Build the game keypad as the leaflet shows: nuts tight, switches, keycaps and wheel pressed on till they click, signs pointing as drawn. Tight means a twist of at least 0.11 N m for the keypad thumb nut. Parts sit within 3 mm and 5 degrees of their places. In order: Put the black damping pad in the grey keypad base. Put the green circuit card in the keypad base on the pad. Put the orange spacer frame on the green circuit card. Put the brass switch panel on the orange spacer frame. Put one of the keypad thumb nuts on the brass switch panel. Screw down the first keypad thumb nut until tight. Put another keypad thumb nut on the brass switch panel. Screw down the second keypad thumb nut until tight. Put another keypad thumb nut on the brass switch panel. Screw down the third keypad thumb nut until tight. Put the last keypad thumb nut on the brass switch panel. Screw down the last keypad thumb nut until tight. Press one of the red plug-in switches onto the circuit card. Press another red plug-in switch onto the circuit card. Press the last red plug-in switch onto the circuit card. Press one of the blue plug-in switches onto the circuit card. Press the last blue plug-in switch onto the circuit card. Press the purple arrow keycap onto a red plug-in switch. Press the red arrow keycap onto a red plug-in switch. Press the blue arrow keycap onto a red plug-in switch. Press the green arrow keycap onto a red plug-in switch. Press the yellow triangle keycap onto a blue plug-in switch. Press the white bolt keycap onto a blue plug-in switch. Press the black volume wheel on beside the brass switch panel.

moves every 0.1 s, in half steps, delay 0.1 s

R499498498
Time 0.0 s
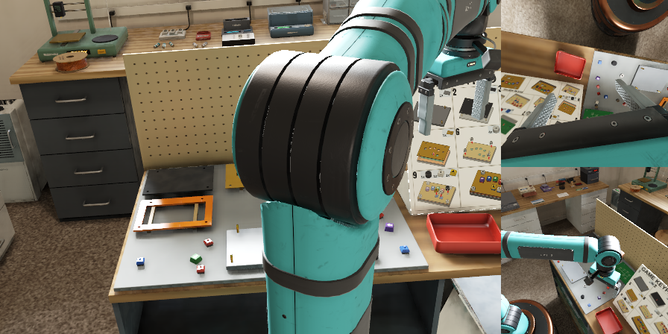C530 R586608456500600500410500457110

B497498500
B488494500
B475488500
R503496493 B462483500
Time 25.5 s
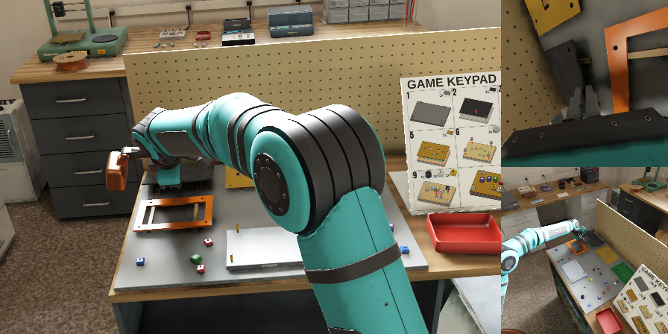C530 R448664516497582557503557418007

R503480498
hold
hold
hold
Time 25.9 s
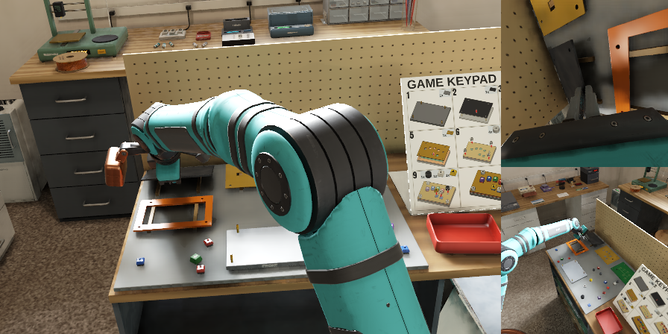C530 R449661516498582558503558418006

R502496499500500500508
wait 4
R500492497
R500486497497500500500
R499476498
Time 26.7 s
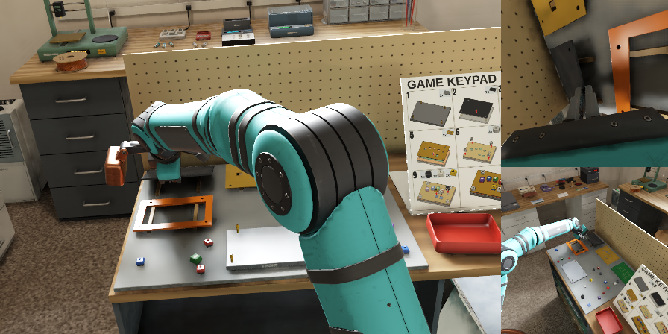C530 R449661516498582557503557418006

R497470500496500501500
R497466500494500499500
R497462502493500500500
R500462507490500500500
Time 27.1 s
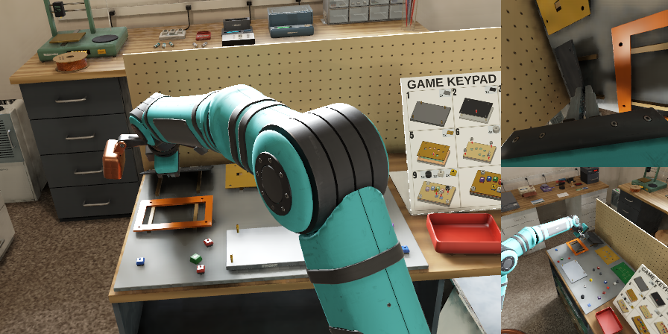C530 R448656516498583555504555417006

R502462513487500499500
R503462515486500500500
R503464515486500500500
R503466515484500499508
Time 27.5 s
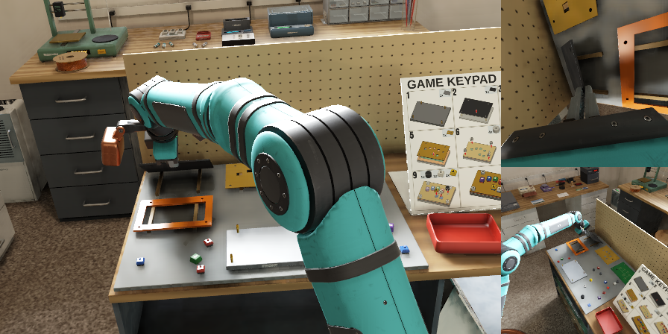C530 R448651518498587550504550414005

R502468516484500499500
R499470520484500499500
R499474523483500500500
R498478526483500500500
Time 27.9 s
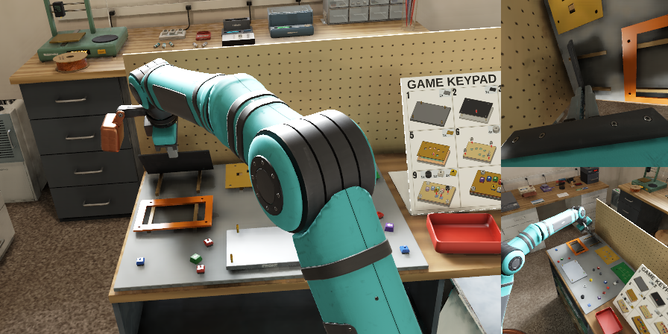C530 R448647521498591542504542409004

R500478527483500500500
R500482527483500500508
R498484526484500499500
R499488523487500499500
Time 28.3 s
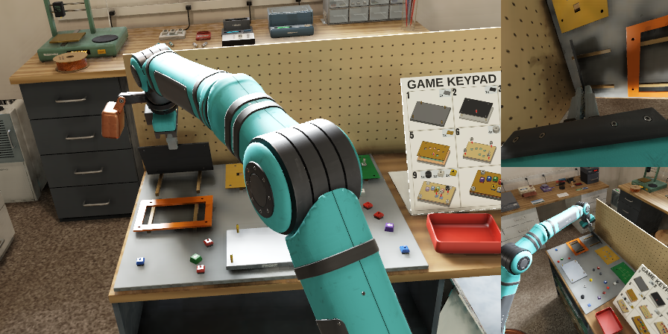C530 R448644525499594533504533406004

R500490517490500500500
R501494512
hold
hold
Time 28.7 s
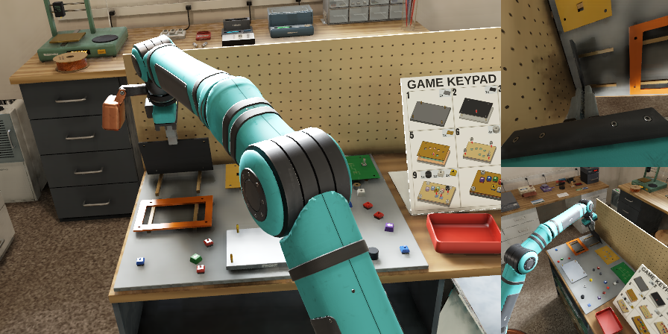C530 R448643527499596529504529404004

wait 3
R502500499
R502502499
R502502499500500500514
R502502499500500500505
hold
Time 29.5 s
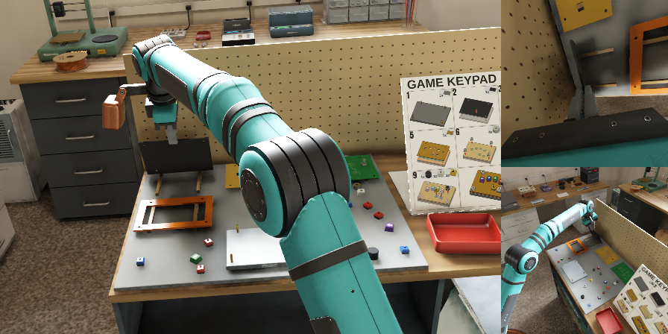C530 R448643528499596529504529404011

R502500499
R502502499503500500500
R501506502
R501508502
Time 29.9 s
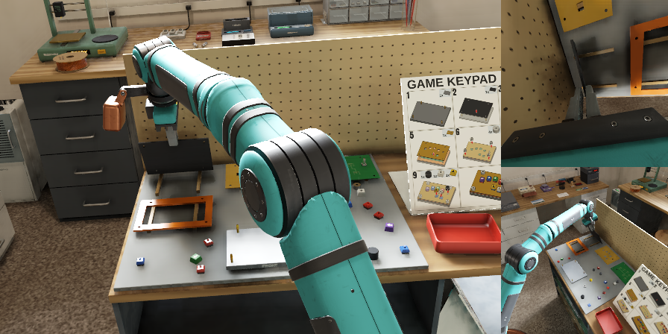C530 R448644528499596529504529404007

R501508502503500500500
R502510503
R502508503503500500500
R501510502503500500500
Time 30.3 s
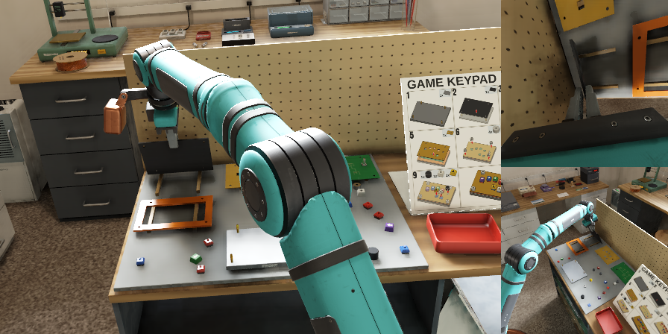C530 R448645528499595530504530405007

R501510502
R502508503504500499500
hold
hold
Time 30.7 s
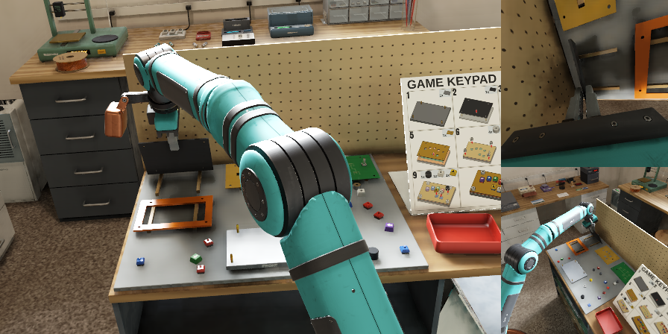C530 R448648529499595532504532405007

hold
hold
R502498499500500500493
hold
R500498497
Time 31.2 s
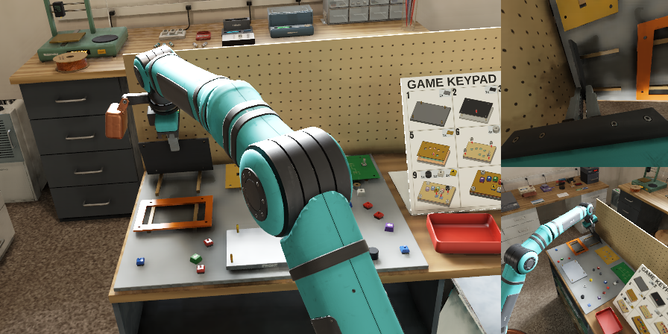C530 R448648529499594533504533406004

hold
hold
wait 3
R501482494501500502500
R502466489506500501500
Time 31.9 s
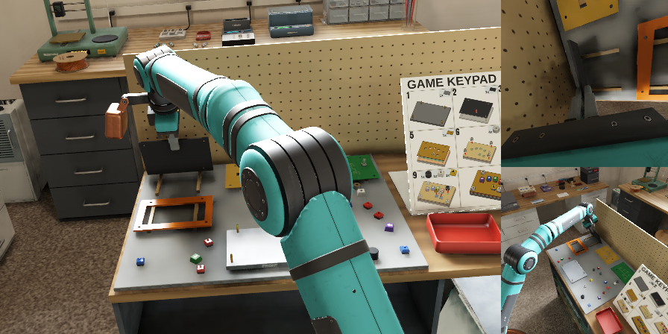C530 R448648529499594533504533406003

R507442478510500500500
R511430468516500501500
R513436456523500501500
R513452446526500502500
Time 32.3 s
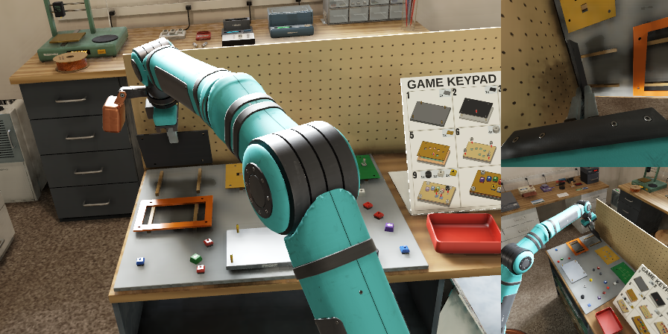C530 R449639526498592539504539408003

R518468436530500501500
R526476425530500501500
R535482419531500502500
R543484416531500502500
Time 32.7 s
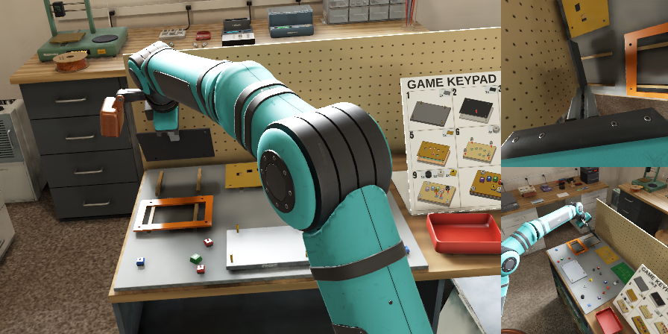C530 R451635517498586552504552414003

R547488410531500502500
R549488407531500502500
R552488407530498501500
R555488407530498501500
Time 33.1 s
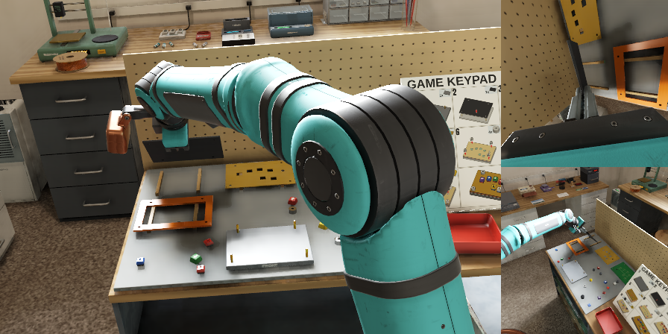C530 R459633502497574567503567426003

R557488411530500501500
R555488412533500501500
R552488414533500501500
R549490417533500501500
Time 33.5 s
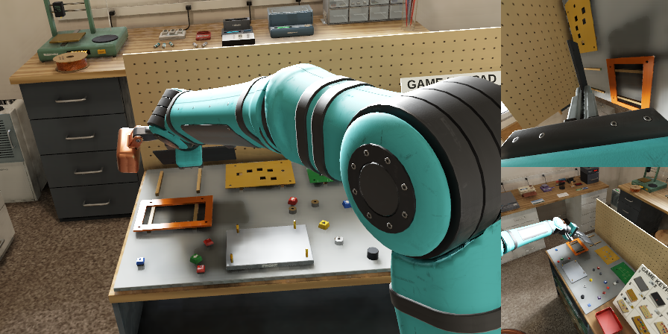C530 R468632489497562578503578438003

R548494419530500501500
R550498418530500501500
R553502419531500502500
R556508416531500502500
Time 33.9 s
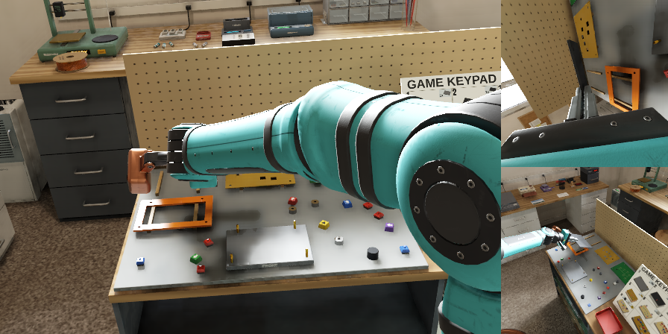C530 R474631478497550586503586450003

R558514415533500501500
R559518414533500501500
R557522418533500501500
R555526422533500501500
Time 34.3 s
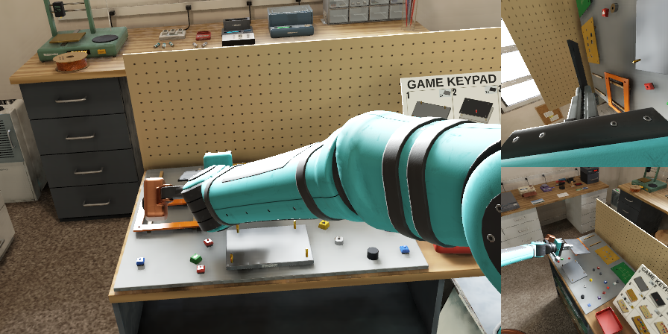C530 R484634464497533594502594467003

R554528430533500501500
R555532436531500502500
R557532445531500502500
R558536454531500502500
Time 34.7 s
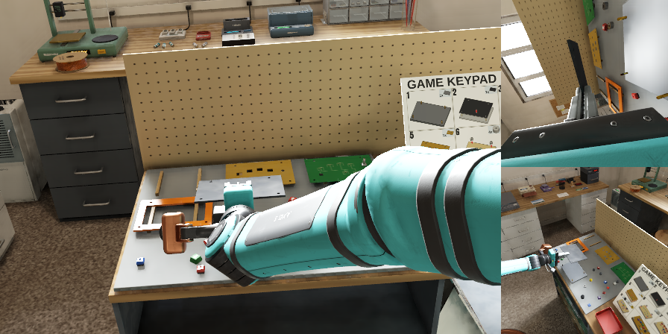C530 R491639455496519598501598481003

R558548461528500502500
R556562468526500502500
R541572478517500500500
R525576487512500499500
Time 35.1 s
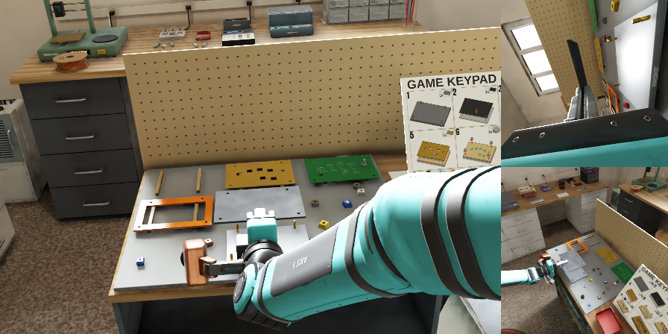C530 R501648448496503600500600497003

R511568495
R505556497
R502534499
R502516499
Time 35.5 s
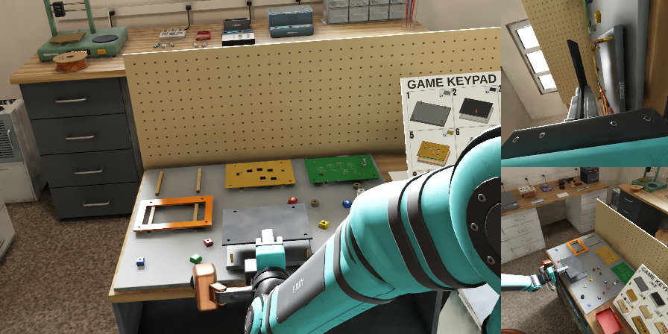C530 R502658448496501600501600499003

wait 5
R500498497
R500498497501500502500
hold
hold
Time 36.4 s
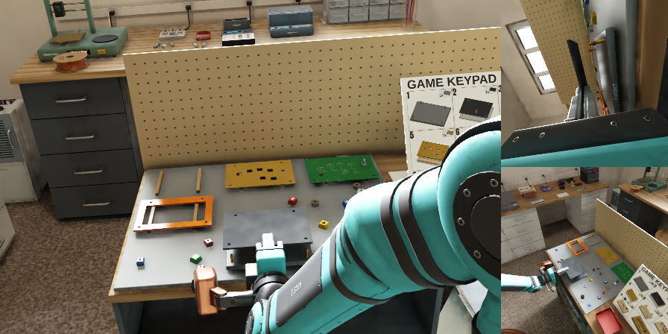C530 R502658448496501600500600499003

R502500499
R502502499
R503506500
R503508500
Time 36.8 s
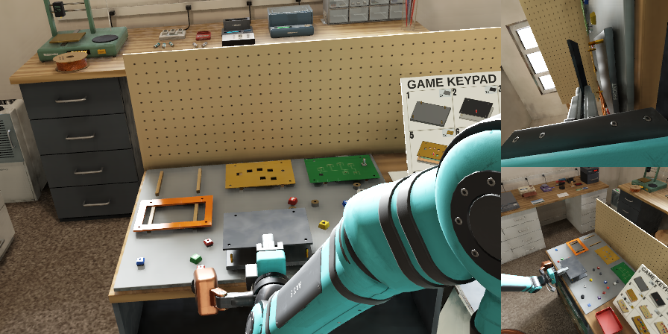C530 R502659448496500600500600500003

R503510500
R506512501
R504512502
R503512500
